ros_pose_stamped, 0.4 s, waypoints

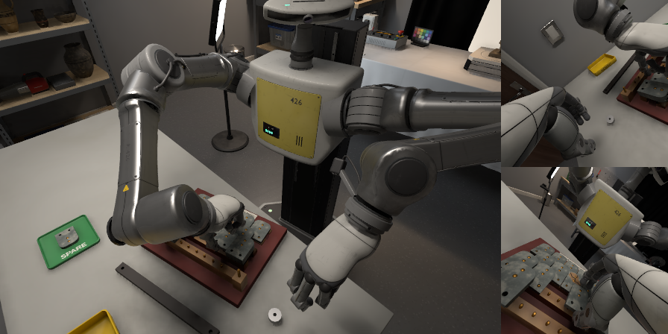R 515 100 70, -6 -1 -100, -99 -12 6, 50, tips 13 18 134, 25 84 135, 7 84 135, -10 43 72. L 527 330 127, 0 0 -100, -97 23 0, 35, tips 14 -25 134, 25 -76 135, 7 -77 135, -11 -43 71. Base. Camera 772 408 589, -58 -50 -64, -63 78 -4
right_pose: {position: {x: 0.5150, y: 0.1003, z: 0.0696}, orientation: {x: 0.748, y: -0.663, z: -0.018, w: 0.021}}
right_gripper: {position: 0.0500}
right_thumb: {thumb_x: 0.0132, thumb_y: 0.0176, thumb_z: 0.1341}
right_index: {index_x: 0.0253, index_y: 0.0836, index_z: 0.1354}
right_middle: {middle_x: 0.0069, middle_y: 0.0841, middle_z: 0.1351}
right_ring: {ring_x: -0.0105, ring_y: 0.0433, ring_z: 0.0716}
left_pose: {position: {x: 0.5269, y: 0.3297, z: 0.1271}, orientation: {x: 0.620, y: -0.784, z: 0.001, w: 0.002}}
left_gripper: {position: 0.0354}
left_thumb: {thumb_x: 0.0143, thumb_y: -0.0249, thumb_z: 0.1345}
left_index: {index_x: 0.0254, index_y: -0.0763, index_z: 0.1353}
left_middle: {middle_x: 0.0067, middle_y: -0.0768, middle_z: 0.1353}
left_ring: {ring_x: -0.0107, ring_y: -0.0434, ring_z: 0.0713}
base: {forward: 0.0000, left: 0.0000, turn_left: 0.000}

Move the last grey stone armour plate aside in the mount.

right_pose: {position: {x: 0.5115, y: 0.1005, z: 0.0664}, orientation: {x: 0.752, y: -0.659, z: -0.002, w: 0.008}}
right_gripper: {position: 0.0564}
right_thumb: {thumb_x: 0.0126, thumb_y: 0.0150, thumb_z: 0.1341}
right_index: {index_x: 0.0254, index_y: 0.0867, index_z: 0.1354}
right_middle: {middle_x: 0.0069, middle_y: 0.0871, middle_z: 0.1351}
right_ring: {ring_x: -0.0105, ring_y: 0.0433, ring_z: 0.0717}
left_pose: {position: {x: 0.5269, y: 0.3298, z: 0.1270}, orientation: {x: 0.620, y: -0.784, z: 0.002, w: 0.002}}
left_gripper: {position: 0.0360}
left_thumb: {thumb_x: 0.0148, thumb_y: -0.0249, thumb_z: 0.1337}
left_index: {index_x: 0.0254, index_y: -0.0762, index_z: 0.1353}
left_middle: {middle_x: 0.0066, middle_y: -0.0767, middle_z: 0.1345}
left_ring: {ring_x: -0.0107, ring_y: -0.0434, ring_z: 0.0714}
base: {forward: 0.0000, left: 0.0001, turn_left: 0.000}
